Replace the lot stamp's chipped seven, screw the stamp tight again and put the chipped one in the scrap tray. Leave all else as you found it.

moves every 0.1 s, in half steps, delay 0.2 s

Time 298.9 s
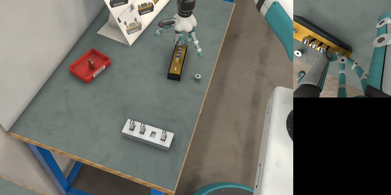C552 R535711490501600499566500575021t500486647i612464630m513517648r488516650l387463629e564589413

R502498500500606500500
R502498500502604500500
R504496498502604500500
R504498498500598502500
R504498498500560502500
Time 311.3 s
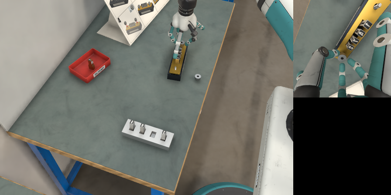C552 R536710491500600500414500552032t500476647i612464630m514520647r486520647l387463629e565587413

R500500498502442500500
R500498498502480500500
hold
hold
Rt500509500m495494500r505494500
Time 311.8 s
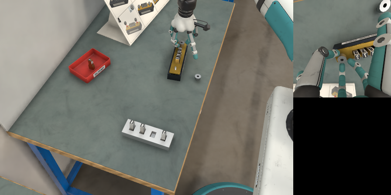C552 R536711491500600500401500489032t500476647i612464630m514520647r486520647l387463629e564588413

Rt500510500
Rm495494500r505494500
Rt500507499m496493500r504493500
Rt500510497
Rt500513495m496493499r503493499
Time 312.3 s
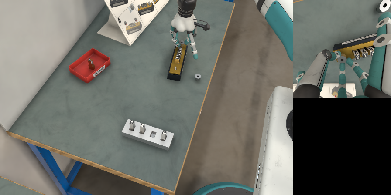C552 R536711491500600500401500490022t500482648i612464630m511516648r489516648l387463629e564588413

Rt500516493m496493499r503493499
Rt500519490
Rt500520487m494492498r504492498
Rt500521485r505490497
hold
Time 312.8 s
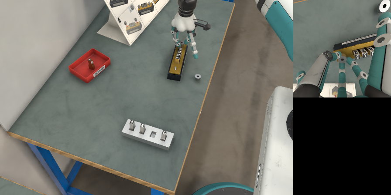C552 R536711491500600500401500490020t500484649i612464630m512515651r489515651l387463629e565588413

hold
R498498496500510500500
R498498496500520500500
R498498496500522500500
R498498496500522500500
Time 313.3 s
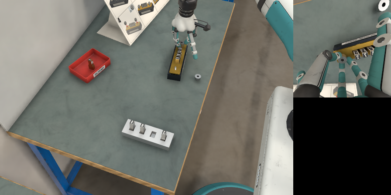C552 R537711491500600500400500495020t500485647i612464630m512515652r488515652l387463629e565588413

R498500498500524498500
R498500498500524498500
R498500498500524500500
R498500498500522500500
R498500498500522500500
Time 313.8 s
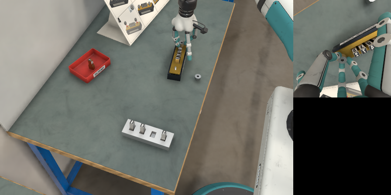C552 R537711491500600500401500516020t500485647i612464630m512515652r488515652l387463629e565589413

R498500498500524500500
R498498498502524498500
R498500498502524498500
R498500498500522500500
R498500498500522500500
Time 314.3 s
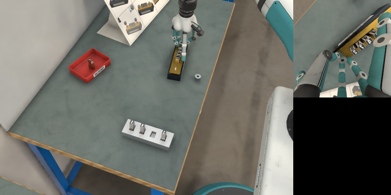C552 R536711491500600500407500537020t500485647i612464630m512515652r488516652l387463629e565588413

R498500500500524500500
R498498500500524500500
R498498500500524498500
R498498500500524498500
R498498500500524500500
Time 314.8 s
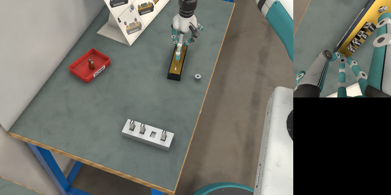C552 R536711491500600500417500556020t500485646i612464630m512515653r488516652l387463629e565588413

R498498500500522500500
R498500500500522500500
R500500498500524500500
R500500498500524500500
R500500500500524500500
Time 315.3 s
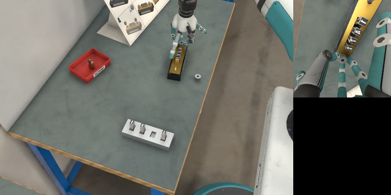C552 R536711491500600500431500573020t500485646i612464630m512515653r488516652l387463629e565589413

R500500500500524500500
R500500500500524498500
R500500500500524498500
R500500500500524500500t500500501
R500500500500524500500t500501501
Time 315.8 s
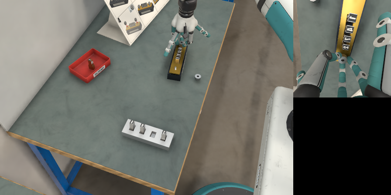C552 R536711490500600500449500586020t500486646i612464630m513515653r489516653l387463629e565588413

R500500500500524500500
R502500498500524500500t500506498m490495496
R504500496500522500500t500511495m490497497
R504500496500514500500t500514492r503491496
hold
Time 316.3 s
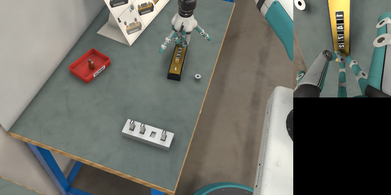C552 R536711491500600500469500595020t500482649i612464630m514512652r490515652l387463629e565588413

hold
R502500498t500504498
Rt500506497
R502500498500508500500t500509496
R502500498500514500500t500512494
R502500498500516500500t500515492
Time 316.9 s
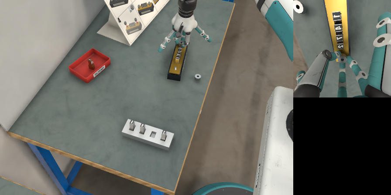C552 R536711491500600500473500596020t500482648i612464630m514513652r490515652l387463629e565588413

R502500498500518500500t500517490
R502500498500518500500
R502500498500516498500
R502500498500516498500
R500498498500516500500
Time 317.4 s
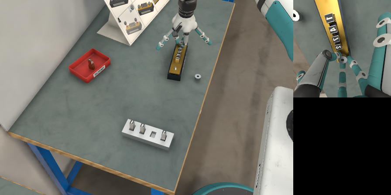C552 R536712491500600500487500599020t500484647i612464630m514513653r490516652l387463629e565588413

R502498500500512500500
hold
hold
R502498500498506500500
R502498498498512500500
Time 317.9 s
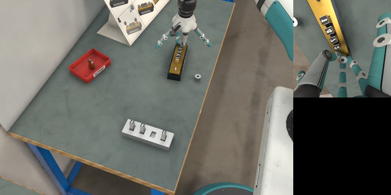C552 R536711491500600501496499600020t500484647i612464630m515513653r491517652l387463629e564588413

R502498498500516500500
R502498500500516500500
R502498500500514500500
R502498500500514500500
R502498500500516500500t500503499
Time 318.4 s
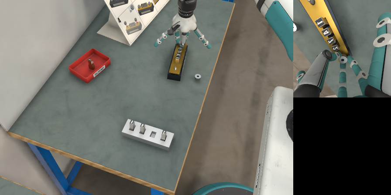C552 R536711491500600500507500600021t500484647i612464630m515513653r491517652l387463629e565588413

R502498500500516500500t500505499
R502498500500514500500t500507498
R502498498500514500500t500511496m489498497
R504498498500514500500t500514493
R504500498500514500500t500516491
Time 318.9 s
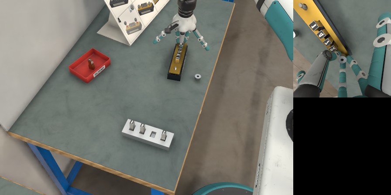C552 R536711491500600500520500598021t500482649i612464630m514512652r491517652l387463629e565588413

R504498498500516500500
R504498498500516500500
R504498500500514500500t500503498
R504498500500514498500t500504497
R504498498500514498500t500506495m490497497r500487496
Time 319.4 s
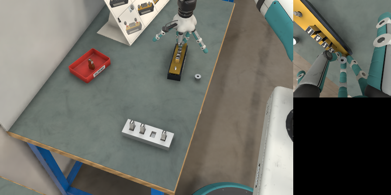C552 R536711491500600500533500595020t500484648i612464630m515512652r492518652l387463629e564588413

R502498496500514500500t500510493m495493497r498489497
R502498496500514500500t500514492m496491497r497489497
R502498496498516500500t500517491
R502498496498516500500
R502498498500514500500
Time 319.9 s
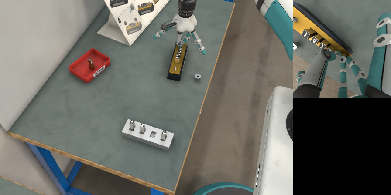C552 R536712491500600500545500590020t500482647i612464630m513513653r492516652l387463629e564588413

R502498500500512500500t500504500r503493497
R502496500500512500500t500505500r504493497
R502498500500508500500t500508499
Rt500511497r505493498
Rt500514494m491494497
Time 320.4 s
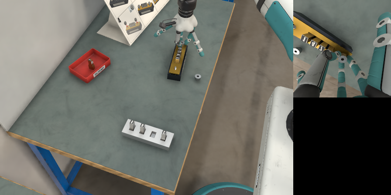C552 R536711491500600500555500583020t500482649i612464630m515512653r488513652l387463629e565588413

Rt500516490m491494496
Rt500506496m493495497r503494498
R502500500t500501499m498498499r501498499
Rt500499501m501500499r500500498
Rt500499501r499501499
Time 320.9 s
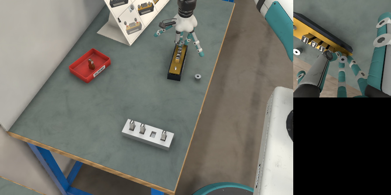C552 R536711491501600500556500583020t500483649i612464630m515513653r488513653l387463629e564589413

Rm501501499
Rt500499500m501502499r499502500
Rt500498499m502503499r498503499
Rt500496498m501505498r498504498
Rt500495497m499505496r498504496
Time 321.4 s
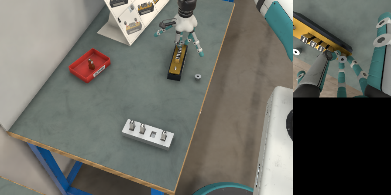C552 R536712491500600500556500583024t500480650i612464630m516514652r487514652l387463629e564589413

Rt500495498r499504497
Rt500499499m498502497r500502498
Rt500501500r501501499
R500498496500506500500t500502500m498500499
R502498498500528500500r501499499
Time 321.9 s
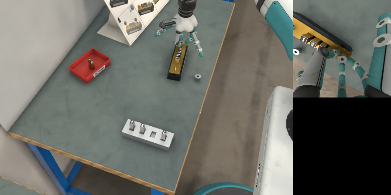C552 R536712491500600500556500583031t500476647i612464630m515518647r486519648l387463629e565589413

R502498498500546500500
R502498498500534500500
hold
R502498498502502502500
hold
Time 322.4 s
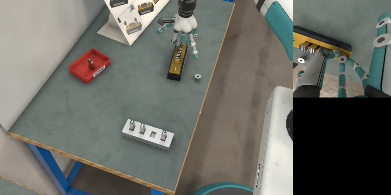C552 R536712491501600499574500567029t500478647i612464630m513518647r487518647l387463629e565589413

R502496498500500500500
hold
R500498496
Rt500510500m494492500r506492500
hold
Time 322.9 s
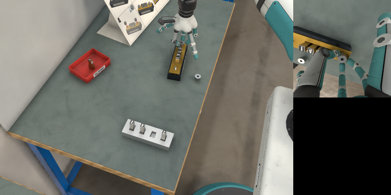C552 R536712491500600500574500567029t500478647i612464630m513518647r487518647l387463629e565589413

Rm494492500r506492500
Rt500513497m495492499r506492499
Rt500518493m495491499r505492499
Rt500524489r505492499
Rt500527484m494489497r507489496
